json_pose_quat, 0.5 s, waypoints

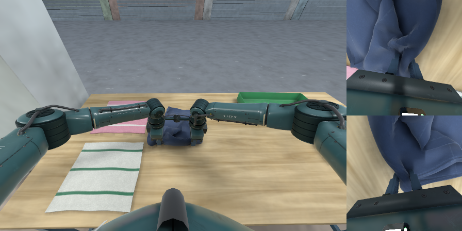R 521 -95 819, 10 2 -100, 100 -1 10, 28. L 525 66 819, 10 -1 -100, -100 1 -10, 27. Base. Head 0 42. Camera 111 0 1347, 74 0 -67, 0 -100 0
{"right": {"position": [0.521, -0.095, 0.819], "rotation": [0.027, 0.709, 0.704, 0.041], "gripper": 0.028}, "left": {"position": [0.525, 0.066, 0.819], "rotation": [0.032, -0.702, 0.711, -0.037], "gripper": 0.027}, "base": [0.000, 0.000, 0.000], "head": [-0.001, 0.734]}

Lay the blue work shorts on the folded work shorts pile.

{"right": {"position": [0.530, -0.096, 0.816], "rotation": [0.028, 0.708, 0.704, 0.037], "gripper": 0.012}, "left": {"position": [0.533, 0.066, 0.817], "rotation": [0.034, -0.701, 0.712, -0.037], "gripper": 0.012}}
